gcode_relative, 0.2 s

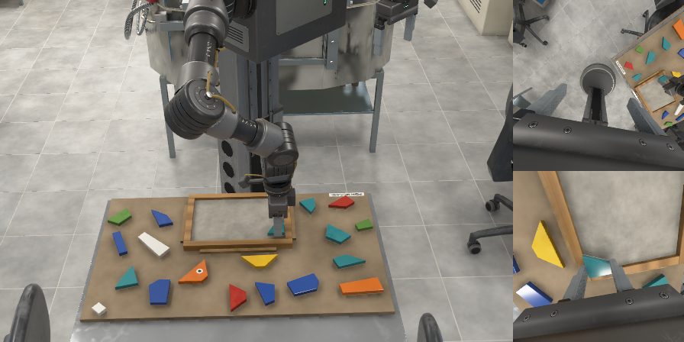R 381 -334 58, 0 0 -100, -76 65 0, 41. L 379 79 437, 0 0 -100, 0 -100 0, 110. Base. Camera 1272 -1156 1172, -60 51 -61, 66 75 -2

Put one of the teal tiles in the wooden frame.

T1 G91 G1 X1.6 Y0.1 Z-7.2 A0.0 B0.0 C0.0 S31.1
